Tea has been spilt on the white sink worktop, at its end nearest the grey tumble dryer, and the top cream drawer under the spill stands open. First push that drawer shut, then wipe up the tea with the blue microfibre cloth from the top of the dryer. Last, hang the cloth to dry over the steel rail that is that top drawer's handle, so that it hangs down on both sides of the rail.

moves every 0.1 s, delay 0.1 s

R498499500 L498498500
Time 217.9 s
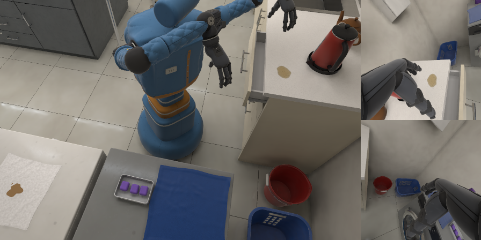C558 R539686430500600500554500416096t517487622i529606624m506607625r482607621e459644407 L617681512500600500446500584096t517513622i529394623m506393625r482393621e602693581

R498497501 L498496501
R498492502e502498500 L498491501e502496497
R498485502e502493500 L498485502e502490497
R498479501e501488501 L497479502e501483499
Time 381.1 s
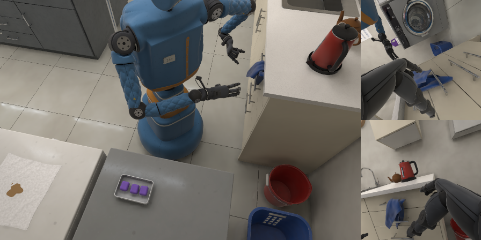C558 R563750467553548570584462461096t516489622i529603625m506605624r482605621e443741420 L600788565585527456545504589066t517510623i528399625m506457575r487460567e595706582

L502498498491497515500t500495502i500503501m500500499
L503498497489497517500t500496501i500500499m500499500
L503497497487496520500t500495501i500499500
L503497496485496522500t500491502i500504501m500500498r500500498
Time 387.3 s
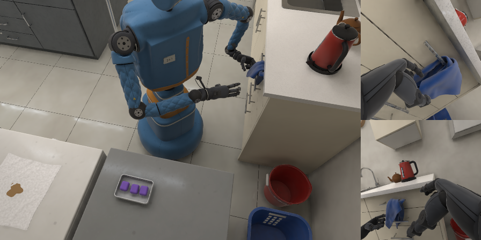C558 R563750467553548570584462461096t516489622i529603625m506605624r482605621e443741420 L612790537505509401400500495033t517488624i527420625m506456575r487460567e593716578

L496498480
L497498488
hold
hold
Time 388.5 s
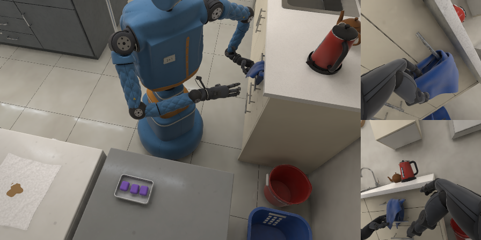C558 R563750467553548570584462461096t516489622i529603625m506605624r482605621e443741420 L611790530505509401400500495020t517479624i526430625m506456575r487460567e594715577

Lt500496500i500505500
Lt500495500i500505500
Lt500495500i500505500
Lt500495500i500505500
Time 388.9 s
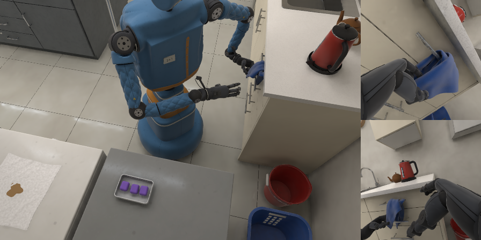C558 R563750467553548570584462461096t516489622i529603625m506605624r482605621e443741420 L611790530505509401400500495012t517475624i525435625m506456575r487460567e594715577

Lt500495500i500505500
Lt500495500i500505500
Lt500495500i500505500
Lt500495500i500506500
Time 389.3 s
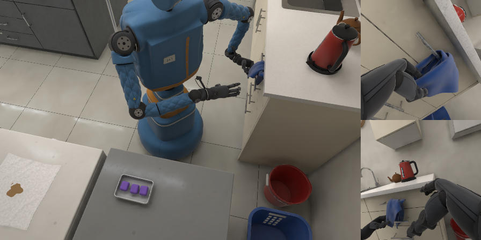C558 R563750467553548570584462461096t516489622i529603625m506605624r482605621e443741420 L611790530505509401400500495002t517468624i525442625m506456575r487460567e594715577

Lt500495500i500506500
Lt500495500i500506500
Lt500494500i500507499
Lt500493499i500507498
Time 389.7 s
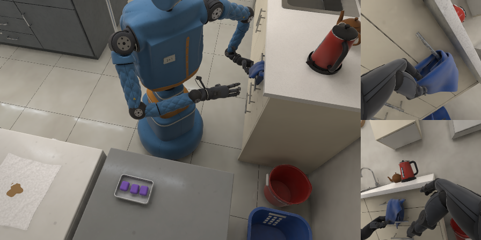C558 R563750467553548570584462461096t516489622i529603625m506605624r482605621e443741420 L611790530505509401400500495000t517465625i524446626m506456575r487460567e594715577

Lt500492499i500505499
Lt501490497i499510496m500500499r500500499
Lt502483494i499518493m500500497r500500497
Lt503476491i498524489
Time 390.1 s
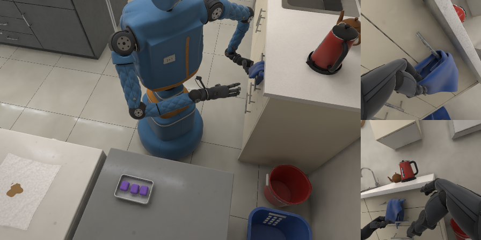C558 R563750467553548570584462461096t516489622i529603625m506605624r482605621e443741420 L611790530505509401400500495000t516465625i524448625m506456574r487460566e594715577

Lm500500497r500500497
Lm500500497r500500497
Li498521490m500500497r500500497
Lm500500497r500500497
Lm500500497r500500497
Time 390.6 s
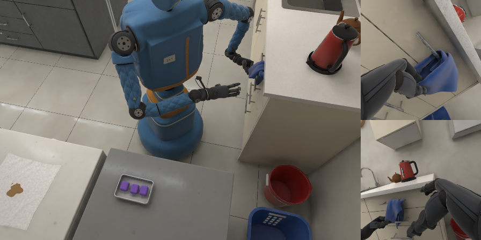C558 R563750467553548570584462461096t516489622i529603625m506605624r482605621e443741420 L611790530505509401400500495000t515464625i524450625m506456569r487460561e594715577

Lm500500497
Lm500500497r500499498
Lm500500497r500499498
hold
Lm500499498r500499499
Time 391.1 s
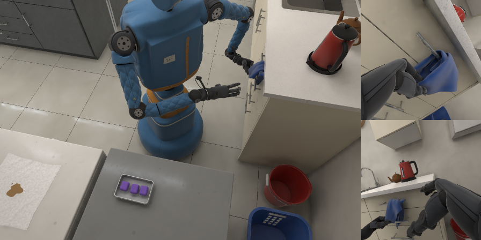C558 R563750467553548570584462461096t516489622i529603625m506605624r482605621e443741420 L611790530505509401400500495000t515464625i524450625m506456564r487459557e594715577

hold
Lr500498499
L499499500
L499504500e500506495
L499509500
L500512499
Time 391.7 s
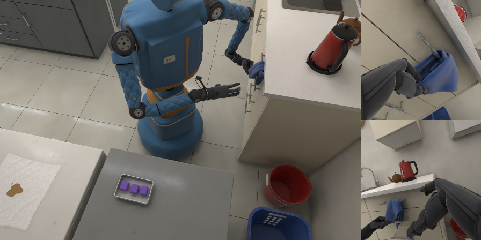C558 R563750467553548570584462461096t516489622i529603625m506605624r482605621e443741420 L611791530505509401400500495000t515464625i524450625m506455563r486457556e594716576

L500513500
L499513500
L499513499
L500513499
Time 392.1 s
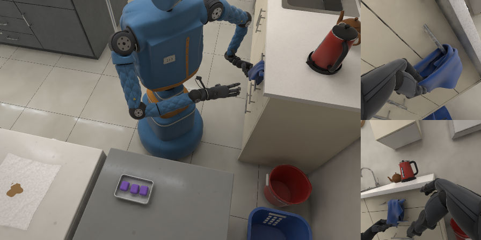C558 R563750467553548570584462461096t516489622i529603625m506605624r482605621e443741420 L612797530505509401400500495000t515464625i524450625m506455563r486457556e591722574

L500512500
L499507500
L499502500
hold
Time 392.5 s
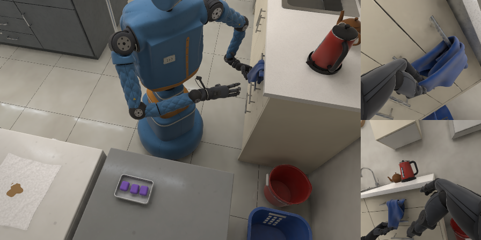C558 R563750467553548570584462461096t516489622i529603625m506605624r482605621e443741420 L612803529505509401400500495000t515464625i524450625m506455563r486457556e588727572

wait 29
Lt504477492i499519491
Lt503488495i500508496m500501503r500502503
Lt502505498i501490500m500500506r500501505
Lt502515499i502481501m500502508r500502507
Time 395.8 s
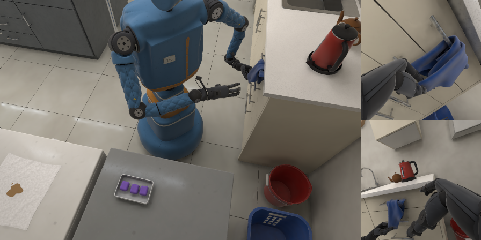C558 R563750467553548570584462461096t516489622i529603625m506605624r482605621e443741420 L612803529505509401400500495000t515463624i524449625m506455564r486457557e588727573

Lt502517500i502479500m500501508
Li501486500m500500506r500501505
Lt500504500i501495499r500501504
Li500500499
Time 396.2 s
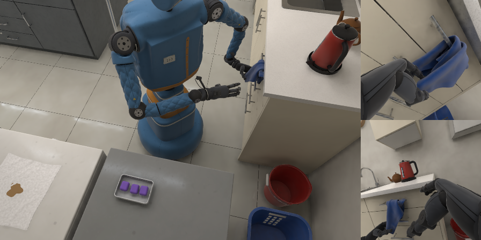C558 R563750467553548570584462461096t516489622i529603625m506605624r482605621e443741420 L612803529505509401400500495020t517479623i526428625m506457574r487459565e588727573

L499498503t499501500i500499500
L499498513
L500497522t499503500i500497500
L500497524t500503500
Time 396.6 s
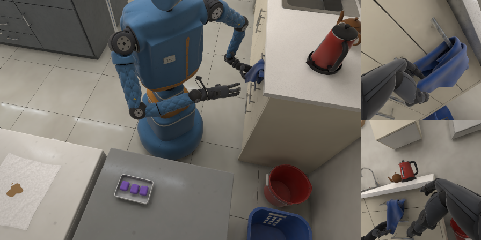C558 R563750467553548570584462461096t516489622i529603625m506605624r482605621e443741420 L612803532505509401400500495021t517480623i526427625m506456575r487460567e588727573

L500497524t500504500i500496500
L498495525
L495493527t500504500i500496500
L492491529t501507500i501493500
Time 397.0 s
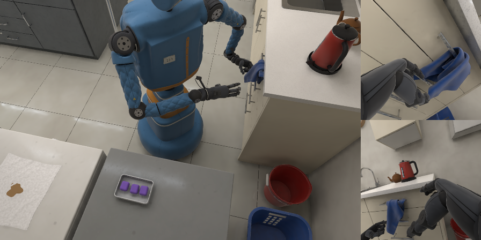C558 R563750467553548570584462461096t516489622i529603625m506605624r482605621e443741420 L612802543505509401400500495027t516484623i526424625m506456575r487460567e585727576

L489489531t500503500i500497500e496497508
L487487532t500507500i500494500e496496508
L487486531t500503500i500498500
L487486532t500508500i501493500
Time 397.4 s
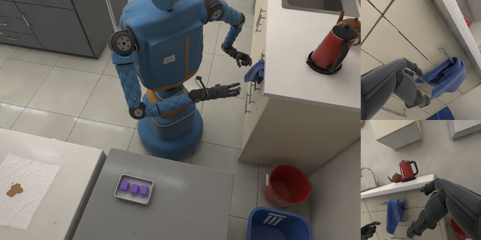C558 R563750467553548570584462461096t516489622i529603625m506605624r482605621e443741420 L607797558505510401400500495037t517490623i527417625m506456575r487460567e583725582

L488488528t500510500i501490500
L493492515t500509500
L497497504
Li500498500
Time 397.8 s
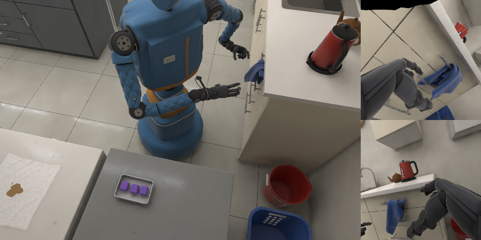C558 R563750467553548570584462461096t516489622i529603625m506605624r482605621e443741420 L603793567505510401400500495051t517499624i528408625m506456575r487460567e581724585

hold
hold
hold
hold
